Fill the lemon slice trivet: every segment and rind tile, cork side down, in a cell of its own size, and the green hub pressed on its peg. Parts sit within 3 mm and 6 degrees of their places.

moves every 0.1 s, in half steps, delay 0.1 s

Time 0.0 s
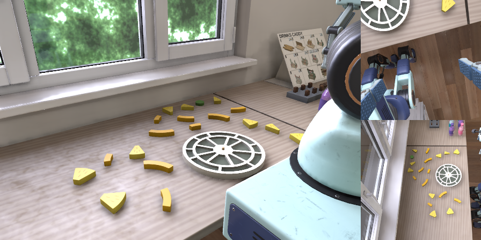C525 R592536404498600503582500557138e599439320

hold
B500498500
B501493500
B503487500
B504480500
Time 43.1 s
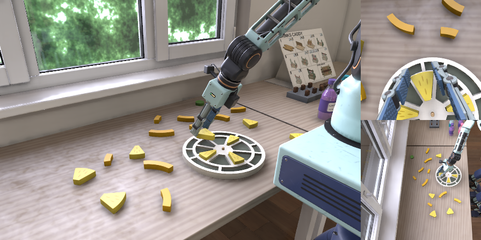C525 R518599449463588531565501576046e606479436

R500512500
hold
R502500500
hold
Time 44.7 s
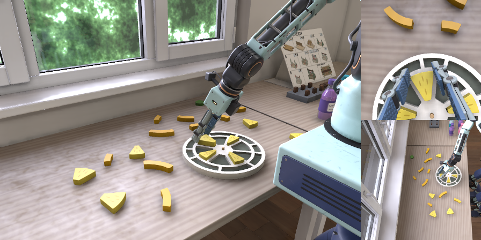C525 R518602449462587531565501576046e608482437

R500506500
R500508500
hold
hold
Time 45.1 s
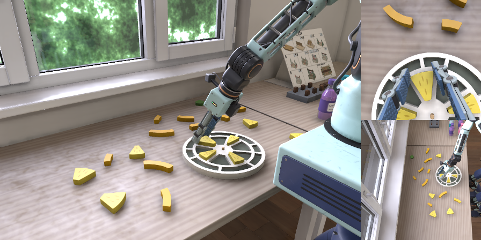C525 R518604449462587531565501576046e608484438

hold
R500500500500500500515
R500500500500500500513
hold
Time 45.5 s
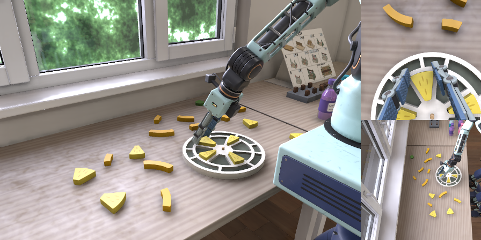C525 R518604449462587531565501576051e608484438

hold
hold
hold
R500482500e492472490
R502464502500496500500
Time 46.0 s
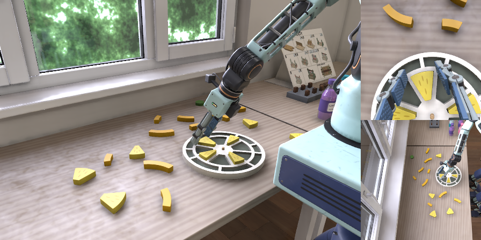C525 R518604449462587531565501576060e608484438

R512452511497488495500
R526454520493480492500
R533466528493476492500
R534482532495476493500e480446461
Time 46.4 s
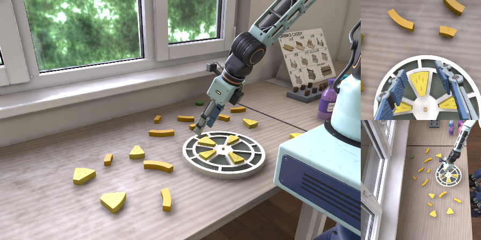C525 R521595451463589526558501581060e605468429

R533490536497476493500e521494486
R540498535498472491500e576544510
R544502534496468489504
R544504534494466489500
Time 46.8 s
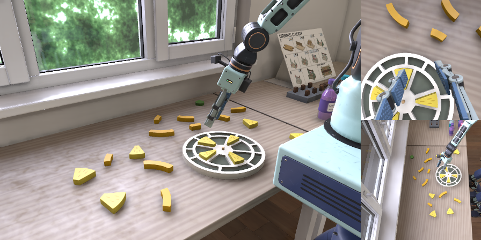C525 R529592459464592517541500591060e610465426

R541504535496464489500
R540504533498466489500
R536504530499466487500
R536504530499466487500
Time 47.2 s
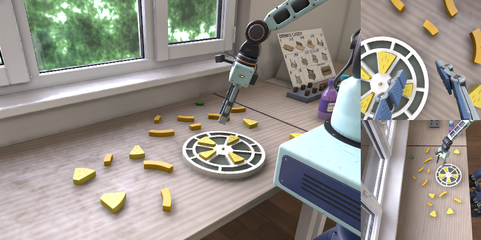C525 R538593467469595505517501599064e623478429

R534504532501466488506
R534504530501466488500
R536504530503466486500
R536504532503466486500
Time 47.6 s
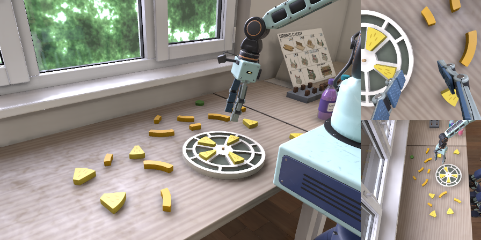C525 R546593474477597497491501600070e624485431

R540502535504466489500
R541502535504466489500
R545504536504468489500
R549508539507468487500
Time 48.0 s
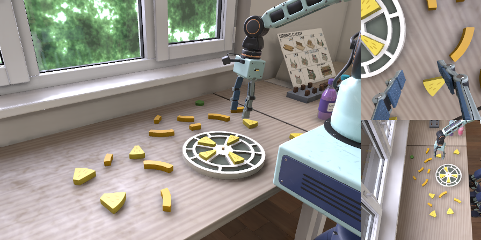C525 R555594481487599495465500594070e623488433

R549512537506470489500
R537524528506474491500
R522538521504482493500
R508538510503490497500
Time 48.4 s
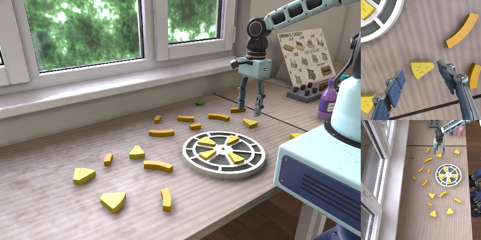C525 R564597489496600497445500583070e623491434

R503528503
R502514498
hold
hold
